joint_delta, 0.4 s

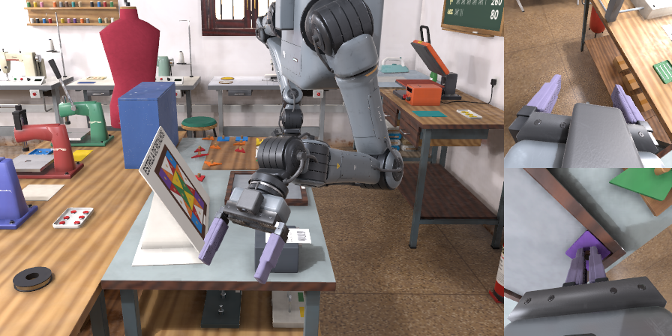R joints -10 87 -93 123 17 -35 -53, -16 -398 876, 1 0 -100, -72 -69 -1, 11. L joints -23 -5 42 135 -1 -64 16, 306 563 1096, 49 59 -64, 77 -64 0, 94. Torso joints 595. Base. Camera 372 1196 1489, -14 -93 -34, -99 15 0

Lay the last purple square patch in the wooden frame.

R500500500500500499500519 B500500500
